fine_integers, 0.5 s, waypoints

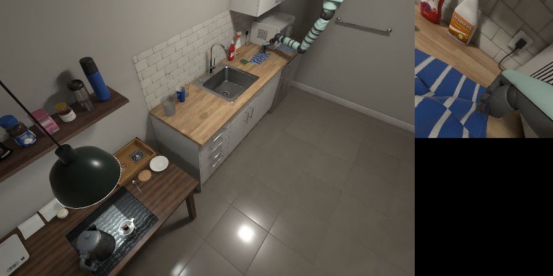R 542 -111 193, 4 0 -100, 100 -5 4, 0, tips 14 40 125, 20 47 124, 5 51 126, -11 47 122, -28 48 109. Base. Camera -401 2166 1397, 40 -50 -77, -78 -62 -1
54174,-11062,19255,22562,21437,409,0,1404,3971,12546,2038,4693,12446,500,5057,12646,-1072,4685,12193,-2833,4834,10948,0,0,0

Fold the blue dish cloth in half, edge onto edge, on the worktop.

54128,-11410,18374,22511,21376,501,2346,1509,2474,12390,2254,6725,12537,500,6725,12507,-1304,6830,12245,-3251,6813,10926,2,6,0
